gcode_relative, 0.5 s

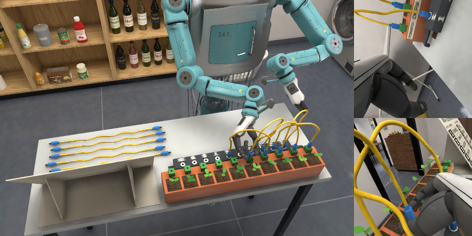R 619 -73 112, 80 16 -58, 19 -98 0, 16, tips 15 25 124, 15 68 125, 7 44 74. L 415 236 86, 4 57 -82, -100 2 -4, 14, tips 15 -26 124, 15 -67 125, 7 -43 74. Base. Camera 1208 -446 987, -68 12 -72, 19 98 -1

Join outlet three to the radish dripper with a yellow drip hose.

T1 G91 G1 X-2.0 Y0.3 Z4.8
T1 M100 (thumb) -0.1 1.0 0.0
T1 M100 (index) 0.1 -1.1 0.0
